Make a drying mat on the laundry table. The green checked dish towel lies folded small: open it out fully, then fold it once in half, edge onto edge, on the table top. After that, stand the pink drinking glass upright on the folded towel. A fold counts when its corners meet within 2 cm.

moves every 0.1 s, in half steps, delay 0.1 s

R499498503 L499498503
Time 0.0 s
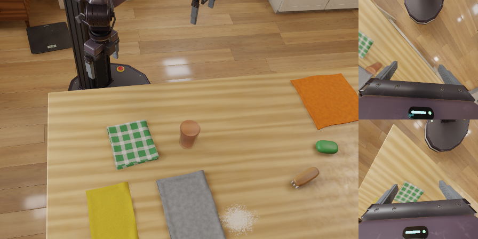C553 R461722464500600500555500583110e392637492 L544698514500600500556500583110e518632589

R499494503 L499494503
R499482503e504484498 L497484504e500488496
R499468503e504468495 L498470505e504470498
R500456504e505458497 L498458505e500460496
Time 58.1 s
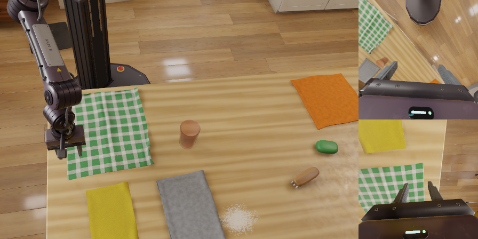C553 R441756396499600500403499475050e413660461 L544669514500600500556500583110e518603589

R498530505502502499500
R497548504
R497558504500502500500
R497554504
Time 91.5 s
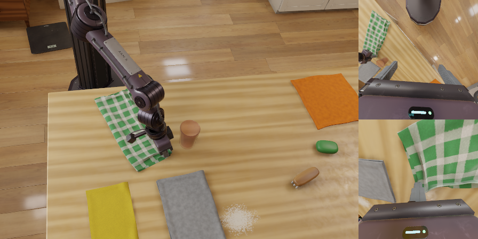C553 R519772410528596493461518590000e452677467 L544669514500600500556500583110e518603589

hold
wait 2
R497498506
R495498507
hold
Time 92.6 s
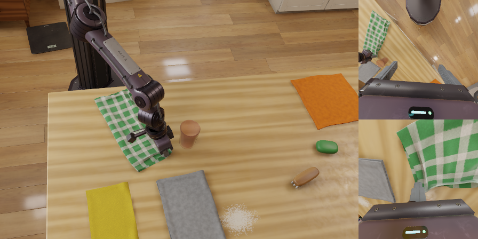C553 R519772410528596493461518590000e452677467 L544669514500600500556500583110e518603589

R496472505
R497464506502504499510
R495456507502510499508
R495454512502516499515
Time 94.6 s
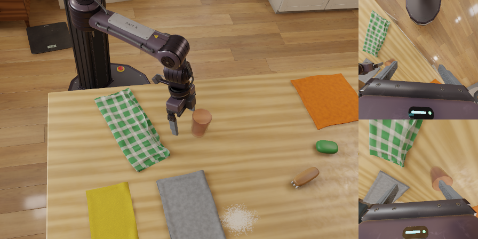C553 R533740425519598488550501587110e454665466 L544669514500600500556500583110e518603589

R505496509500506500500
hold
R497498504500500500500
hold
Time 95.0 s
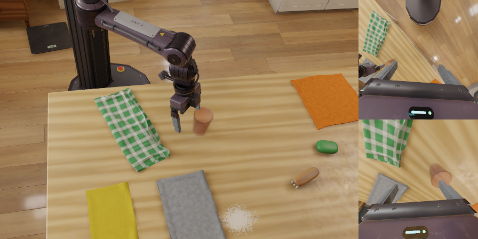C553 R535739426518598488556500583110e456665467 L544669514500600500556500583110e518603589

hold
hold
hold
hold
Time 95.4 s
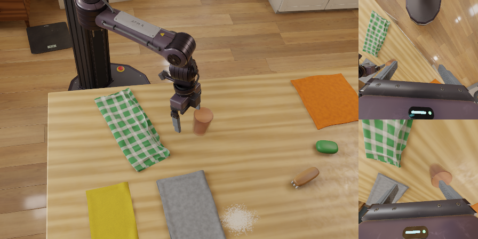C553 R535739426518598488556500583110e457664467 L544669514500600500556500583110e518603589

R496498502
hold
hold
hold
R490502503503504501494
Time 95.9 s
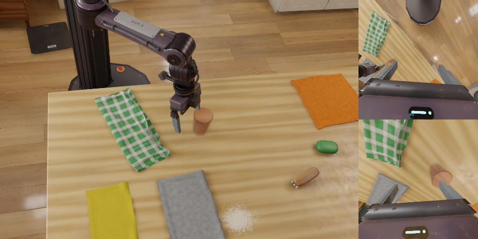C553 R535739426518598488556500583110e457664467 L544669514500600500556500583110e518603589

R478508501507510501480
R462516498511516499500
R451524498513522499463
R443528495517526502500
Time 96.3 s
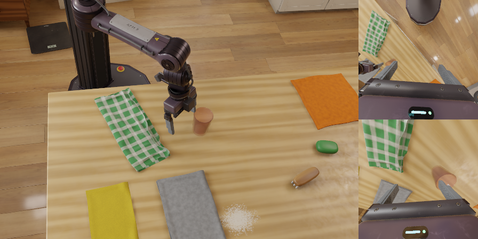C553 R529742425517598493563495577100e454666466 L544669514500600500556500583110e518603589

R441528496517528502463e485510494
R441528496517528502500e479500495
R441530496517528502482e482500496
R448534497514524501500e487506498
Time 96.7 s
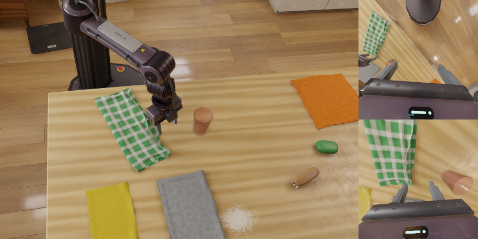C553 R516749423515599503578487561049e447668464 L544669514500600500556500583110e518603589

R455542497512518500500e496512500
R469552497507510501500e508520507
R480554497503504501500e516522509
R489544501500502500500e517520506
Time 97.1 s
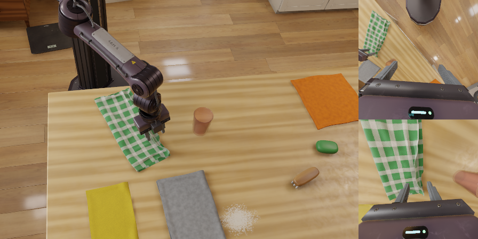C553 R508760421515599509585483550046e444670463 L544669514500600500556500583110e518603589

R495528503e517520506
R497528504e525522512
R501532506e530520513
R502524508
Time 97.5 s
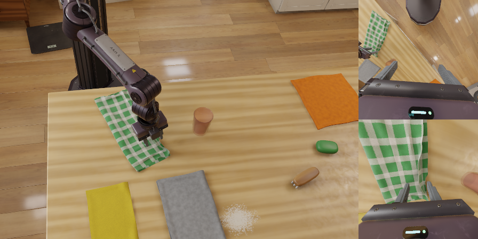C553 R507768421515598509585483549046e446674464 L544669514500600500556500583110e518603589

R504514507
R508506510
R509500513
R512496514
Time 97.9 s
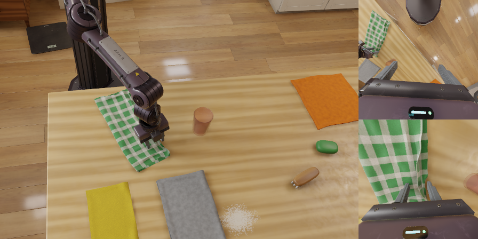C553 R509772422515599509585483549046e449676466 L544669514500600500556500583110e518603589

R515496515
R516492516
R516486516
R516486516
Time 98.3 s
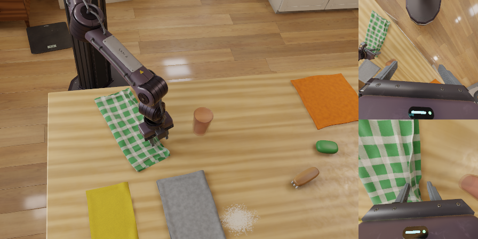C553 R513771424515598509585483549046e451676466 L544669514500600500556500583110e518603589

R516488516
R518494515
R518500515
R516504516
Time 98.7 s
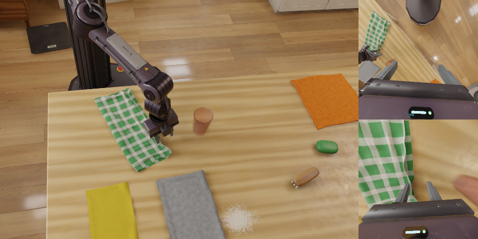C553 R517769427515599509585483549046e453676467 L544669514500600500556500583110e518603589

R515506515
R515504515
R513498516
R512484514
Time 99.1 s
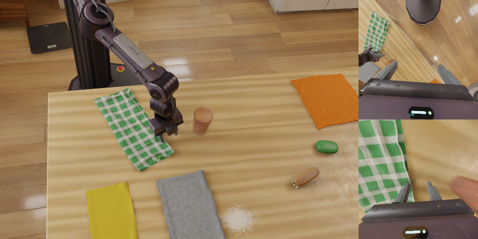C553 R521771429515599509585483549046e458677469 L544669514500600500556500583110e518603589

R509468513
R506446511
R502428508500500500511
R504420511e494458489
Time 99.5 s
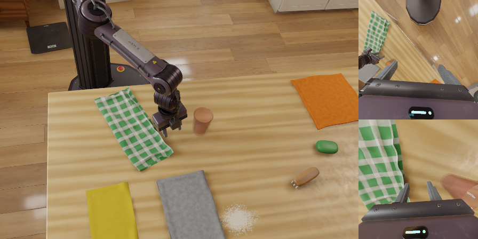C553 R524762430515598508585483549046e457674468 L544669514500600500556500583110e518603589

R506420511500500500531e501454493
R509420511e505452497
R509428511e512452500
R504456507
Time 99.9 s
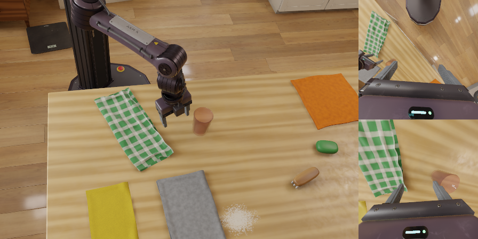C553 R526745432515598508585483549077e453664465 L544669514500600500556500583110e518603589

R499484507
hold
hold
R508498507496500502504
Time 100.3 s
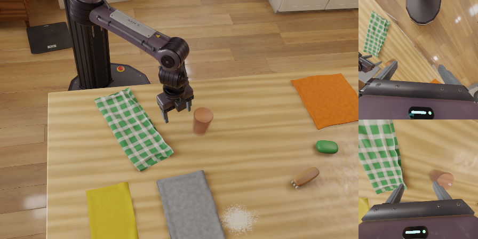C553 R526742432515598508585483549077e453660465 L544669514500600500556500583110e518603589

R520496512492500502515
R536496519485500502500
R549496526479500503527e537488518
R556496526475502505500e553486526
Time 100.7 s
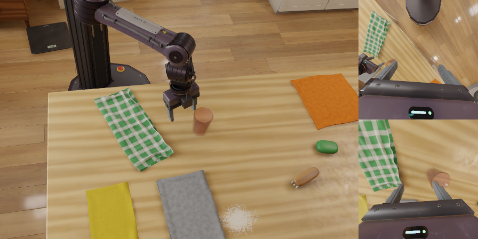C553 R532742435514599500585488550084e456660466 L544669514500600500556500583110e518603589

R557498525475502505519e561496532
R552508524481500503500
R546518521487500501500
R533532514
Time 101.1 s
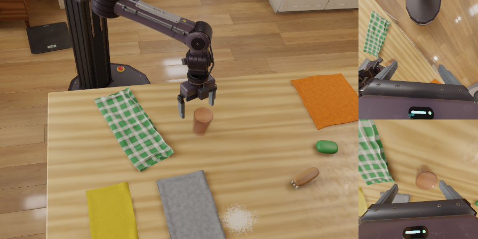C553 R545743439511598485586498551110e467658472 L545669514500600500556500583110e518603589

R523540508498500501500
R514546501498500501500
R508548498
R503548496
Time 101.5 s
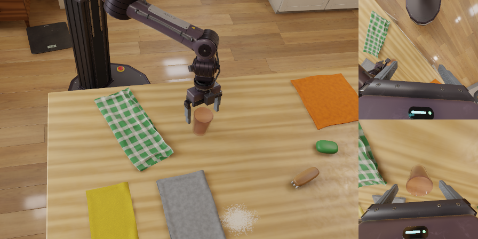C553 R550753440510598483586500551110e476664479 L544669514500600500556500583110e518603589

R503544496
R501534497
R498518501
R496506505e510512515
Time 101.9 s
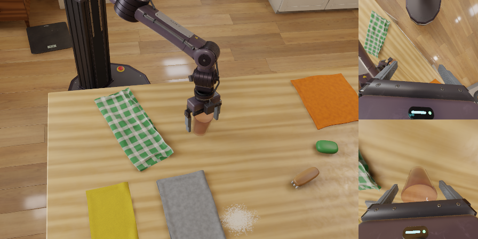C553 R551762438510598483586500551110e483672488 L544669514500600500556500583110e518603589

Re501504502
hold
hold
hold
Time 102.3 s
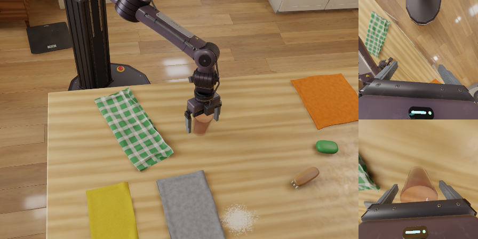C553 R552763438510598482586500551110e483673489 L544669514500600500556500583110e518603589

hold
R495496507500500500460
R492496507500500500460
R492496507500500500460
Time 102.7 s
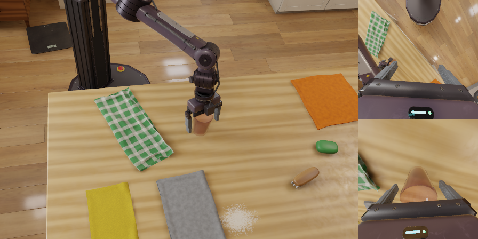C553 R552763438510598483586500551110e484673489 L544669514500600500556500583110e518603589

hold
R493496508499500498470
hold
R491496505500500500500
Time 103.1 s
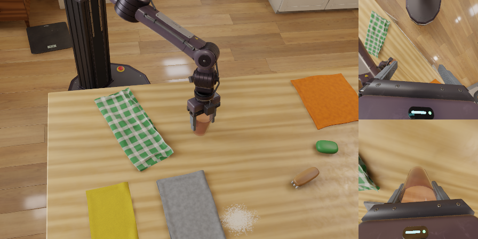C553 R552763438511598482586500551071e483672488 L544669514500600500556500583110e518603589

hold
R495488507500500500493
R495470507500500500504
R492458507
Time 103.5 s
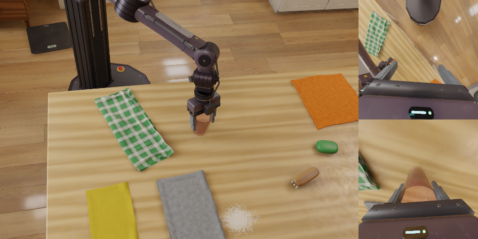C553 R552762438511598483586500551071e483672488 L544669514500600500556500583110e518603589

R492454507
R492466507
R494482506
hold
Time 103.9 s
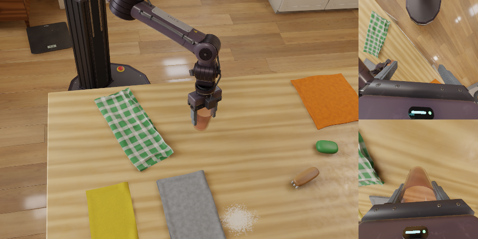C553 R551754438511598483586500551071e480667483 L544669514500600500556500583110e518603589

hold
hold
hold
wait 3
R493498508
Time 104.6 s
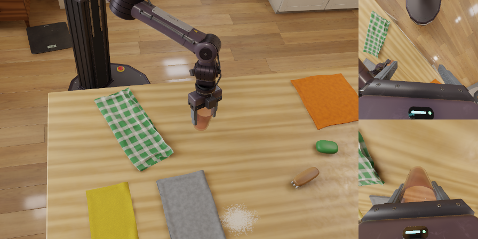C553 R551754438511598483586500551071e480666483 L544669514500600500556500583110e518603589

hold
R492496507
hold
hold
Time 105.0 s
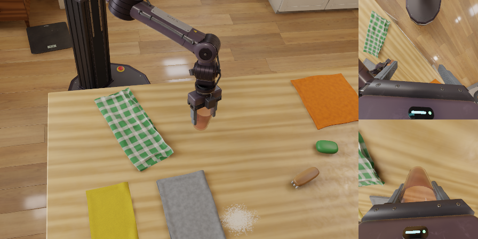C553 R551754438511598483586500551071e479666482 L544669514500600500556500583110e518603589

R480496504
R459496504
R431496504
R409494505500500500500e409484438
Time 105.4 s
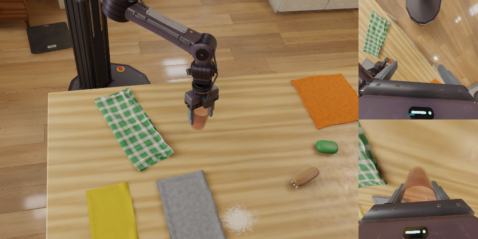C553 R547754438511598482586500551071e473665477 L545670514500600500556500583110e518603589

R397492504
R393492504
R395494503
R395494503
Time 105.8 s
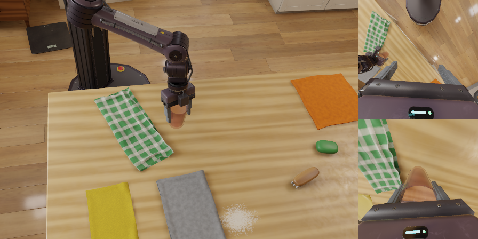C553 R525753438511598482586500551071e448662463 L544669514500600500556500583110e518603589

R394494502 L500500504
R396496502e408492494
R405504502
R417512503
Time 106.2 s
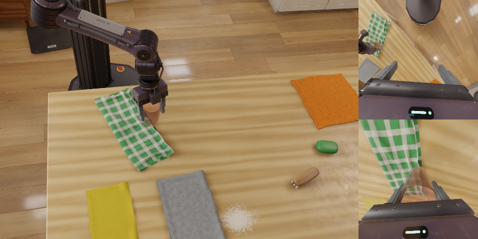C553 R502752438511598482586500551071e425660460 L544669514500600500556500583110e518603589

R437524503
R461530503
R479530503
R488524502
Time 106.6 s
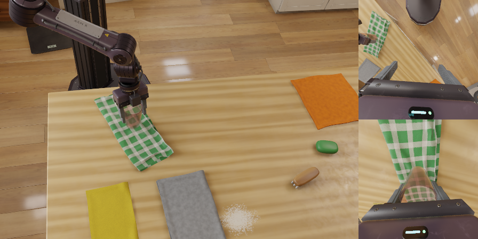C553 R488757438511598483586500551071e413662461 L544669514500600500556500583110e518603589

R495514503
R497506504
R499500503
hold
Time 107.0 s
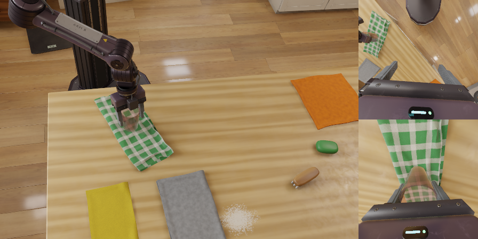C553 R486762438510598483586500551071e412663461 L544670514500600500556500583110e518603589

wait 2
R501498502
R503498501
R505496502
hold
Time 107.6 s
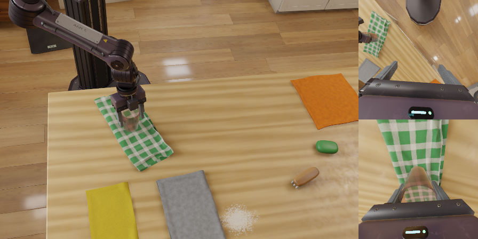C553 R487762438510598483586500551071e413663461 L544669514500600500556500583110e518603589

hold
hold
R498498501500500500528
hold
hold
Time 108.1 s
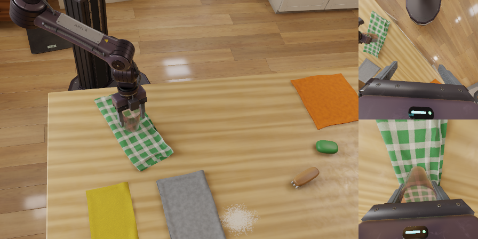C553 R487762437510598483586500551071e413663461 L544669514500600500556500583110e518603589

hold
hold
hold
hold
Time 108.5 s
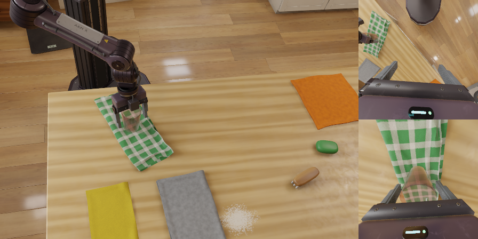C553 R487762437510598483586500551099e413663461 L544669514500600500556500583110e518603589

hold
R497492504
R497480506
R496462509
R492442514
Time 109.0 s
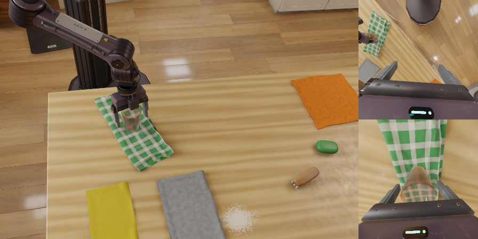C553 R487760438511598483586500551099e412663461 L544670514500600500556500583110e518603589

R487428518
R484420525
R479418528
R473422533
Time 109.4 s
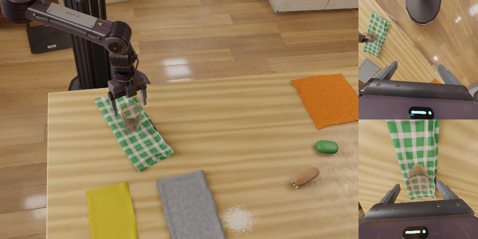C553 R485745441511598483586500551099e406660463 L544669514500600500556500583110e518603589

R471434534
R478452526
R486472517
R495488507
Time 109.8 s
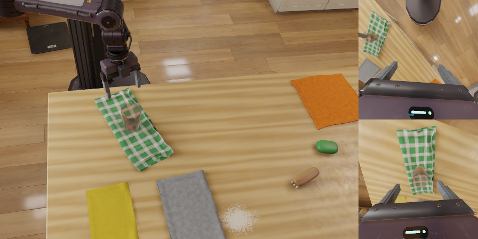C553 R479731447511598482586500551099e399658465 L544669514500600500556500583110e518603589

hold
hold
hold
hold
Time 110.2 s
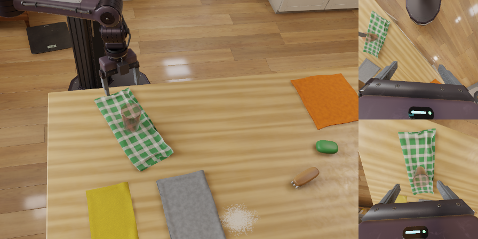C553 R478730448510598483586500551099e399658465 L544670514500600500556500583110e518603589

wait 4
R498498505
hold
R499498503
hold
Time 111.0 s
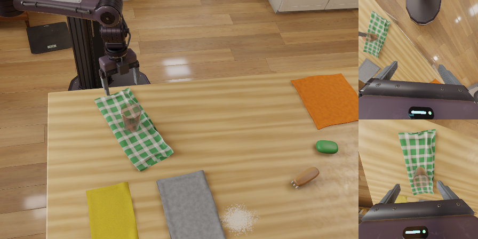C553 R478730448510598483586500551099e399658465 L544669514500600500556500583110e518603589

hold
hold
hold
hold
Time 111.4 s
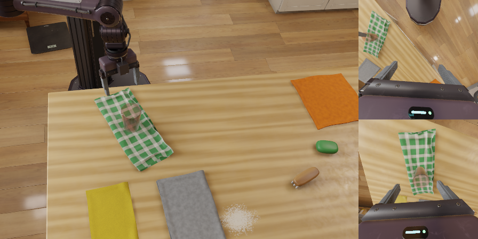C553 R478730448510598483586500551099e399658465 L544669514500600500556500583110e518603589

hold
hold
hold
hold
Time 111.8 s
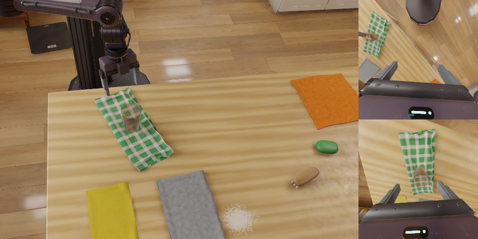C553 R478730448510598483586500551099e399658465 L544669514500600500556500583110e518603589

done
